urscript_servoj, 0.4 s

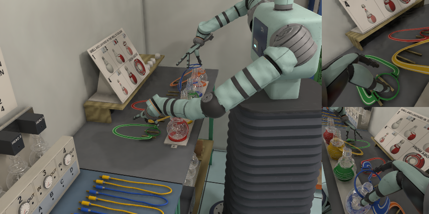R joints -40 88 12 106 138 -44 -21, 284 -453 987, -15 34 -93, 96 29 -5, 81, tips 10 2 106, 23 81 107, 4 132 82. L joints 52 13 -61 55 80 -40 23, 511 -61 855, -23 -34 -91, -84 54 1, 79, tips 17 -10 107, 22 -74 108, 4 -129 85. Torso joints 362. Base. Camera 419 1180 1596, 3 -88 -47, -100 -1 -5
servoj([-0.7060, 1.5321, 0.2121, 1.8452, 2.4018, -0.7758, -0.3713]) # right
rq_move(0) # right
set_thumb([0.010, 0.002, 0.106]) # right
set_index([0.023, 0.081, 0.107]) # right
set_middle([0.004, 0.132, 0.082]) # right
servoj([0.9083, 0.2353, -1.0719, 0.9532, 1.3882, -0.6926, 0.4025]) # left
rq_move(5) # left
set_thumb([0.017, -0.010, 0.107]) # left
set_index([0.022, -0.074, 0.108]) # left
set_middle([0.004, -0.129, 0.085]) # left
set_torso([0.362])
set_base([0.000, 0.000, 0.0000])

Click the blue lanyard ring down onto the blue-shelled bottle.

servoj([-0.7126, 1.5283, 0.2167, 1.8459, 2.4011, -0.7804, -0.3730]) # right
rq_move(10) # right
set_thumb([0.012, 0.011, 0.107]) # right
set_index([0.021, 0.077, 0.108]) # right
set_middle([0.003, 0.132, 0.082]) # right
servoj([0.9089, 0.2370, -1.0730, 0.9563, 1.3834, -0.6920, 0.4091]) # left
rq_move(6) # left
set_base([0.000, 0.000, 0.0003])
